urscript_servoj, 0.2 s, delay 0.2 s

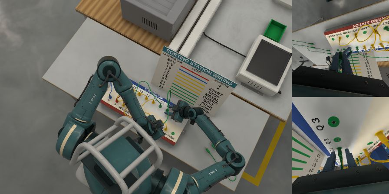R joints 68 38 -100 93 106 -39 -58, 430 -43 73, -5 64 -76, -100 -8 0, 31. L joints 119 -1 -116 129 70 -56 107, 296 -52 223, 35 -20 -91, 50 86 0, 10. Torso joints 476. Base. Camera 57 -96 1511, 25 13 -96, 49 -87 1
servoj([1.1843, 0.6658, -1.7450, 1.6147, 1.8508, -0.6790, -1.0046]) # right
rq_move(184) # right
servoj([2.0766, -0.0118, -2.0285, 2.2595, 1.2153, -0.9806, 1.8747]) # left
rq_move(231) # left
set_torso([0.476])
set_base([0.000, 0.000, 0.0000])

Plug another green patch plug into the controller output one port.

servoj([1.2720, 0.6990, -1.8091, 1.6589, 1.8072, -0.7205, -0.9276]) # right
servoj([2.0795, -0.0100, -2.0258, 2.2603, 1.2196, -0.9807, 1.8720]) # left
rq_move(255) # left
set_torso([0.475])
set_base([0.000, 0.000, -0.0002])
